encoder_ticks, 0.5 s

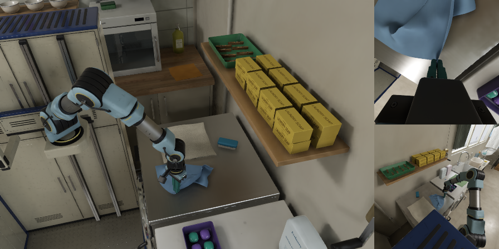R joints 52 46 24 105 -26 38 -47, 585 -413 49, -4 6 -100, 56 -83 -7, 2. Torso joints 743. Camera 498 -1153 1023, 15 75 -64, 97 -22 -4
2643,2575,2322,3244,1753,2478,1511,2,743

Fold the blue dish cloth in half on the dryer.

2520,2435,2231,3366,1748,2389,1748,0,743
